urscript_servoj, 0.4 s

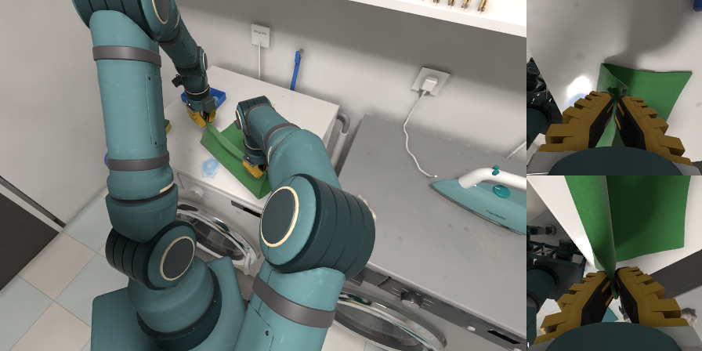R joints -51 72 26 72 -42 62 -25, 316 383 113, 7 3 -100, 90 42 8, 2. L joints 44 13 -30 110 2 39 43, 207 617 113, 1 0 -100, 90 43 1, 2. Torso joints 104. Camera 179 -33 687, 19 55 -81, 95 -31 1
servoj([-0.8941, 1.2488, 0.4516, 1.2628, -0.7285, 1.0872, -0.4327]) # right
rq_move(249) # right
servoj([0.7636, 0.2317, -0.5197, 1.9182, 0.0274, 0.6798, 0.7418]) # left
rq_move(250) # left
set_torso([0.104])

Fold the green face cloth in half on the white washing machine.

servoj([-0.8813, 1.3415, 0.4474, 1.0863, -0.7240, 1.1474, -0.5310]) # right
rq_move(248) # right
servoj([0.7789, 0.3112, -0.4565, 1.8210, 0.0260, 0.7044, 0.8014]) # left
